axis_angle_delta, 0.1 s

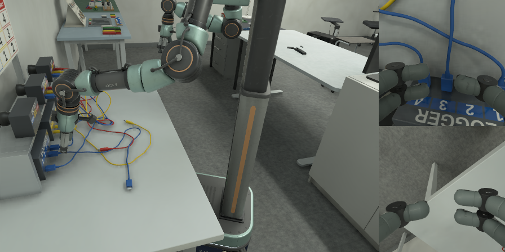R 350 -271 168, 8 1 -100, 14 99 2, 24, tips 0 -21 129, 12 20 130, -12 20 131. L 483 438 55, 31 -5 -95, -42 89 -19, 24, tips 0 21 129, 12 -20 130, -12 -20 131. Base. Camera -32 1042 580, 15 -83 -53, -98 -20 5

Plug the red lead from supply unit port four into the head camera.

right position: 0.0 0.0 0.0; rotation: 1.00 -0.03 0.01 0.1; gripper: 2.4; thumb: 0.0 0.0 0.0; index: 0.0 0.0 0.0; middle: 0.0 0.1 0.0
left position: -3.4 -2.2 1.3; rotation: 0.89 0.39 -0.24 2.3; gripper: 2.4; thumb: 0.0 0.0 0.0; index: 0.0 -0.1 0.0; middle: 0.0 0.0 0.0
base: 0.0 0.0 0.0
